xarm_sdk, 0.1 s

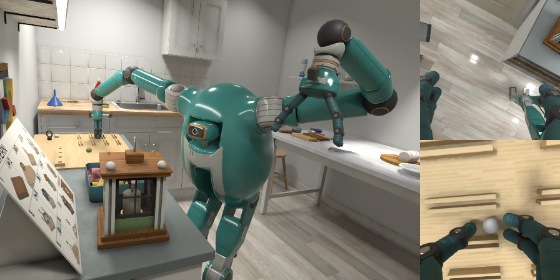R 93 -820 33, 0 0 -100, 45 90 0, 35, tips 0 -27 145, 12 25 147, -12 25 146. L 325 453 338, 30 0 -95, 0 -100 0, 126, tips 0 75 145, 12 -74 147, -12 -74 147. Base. Camera 979 669 451, -78 -58 -23, -62 78 10
right.set_servo_cartesian([93.5, -819.9, 32.6, -179.9, -0.2, 153.6])
right.set_gripper_position(235)
right.move_thumb(0.0, -26.6, 145.4)
right.move_index(11.5, 25.4, 146.8)
right.move_middle(-11.5, 25.1, 146.3)
left.set_servo_cartesian([325.3, 452.6, 338.2, 179.9, -17.3, 0.0])
left.set_gripper_position(850)
left.move_thumb(0.0, 75.1, 145.4)
left.move_index(11.5, -74.1, 146.5)
left.move_middle(-11.5, -74.1, 146.5)
base.move(0.0, 0.0, 0.0)

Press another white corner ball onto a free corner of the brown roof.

right.set_servo_cartesian([93.3, -819.9, 26.1, -179.9, -0.2, 153.6])
right.set_gripper_position(233)
right.move_thumb(0.0, -26.8, 145.4)
right.move_index(11.5, 25.5, 146.8)
right.move_middle(-11.5, 25.2, 146.2)
left.set_servo_cartesian([324.9, 452.7, 338.4, 179.8, -17.3, 0.0])
base.move(0.0, 0.2, 0.0)
